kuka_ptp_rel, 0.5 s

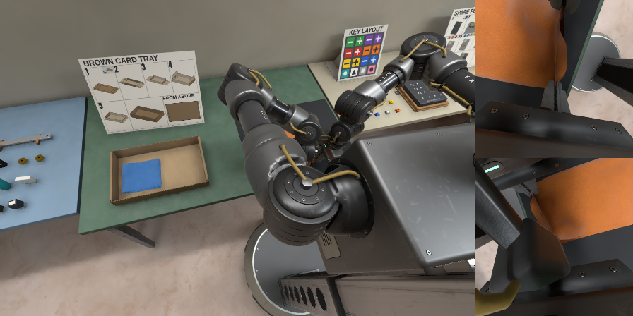R joints 84 2 -114 119 -68 -21 111, 340 -36 844, 3 7 -100, 100 7 4, 2. L joints 78 7 -121 122 -62 -33 117, 313 70 797, 5 -12 -99, -99 -12 -3, 3. Torso joints 775. Base. Camera -16 389 1606, 47 -12 -88, -18 -98 4

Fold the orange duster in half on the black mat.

R: GRIP(3.4)
L: PTP_REL {A1 0.19, A2 -0.69, A3 -0.22, A4 -0.19, A5 -0.79, A6 -0.54, A7 0.89}
L: GRIP(5.1)
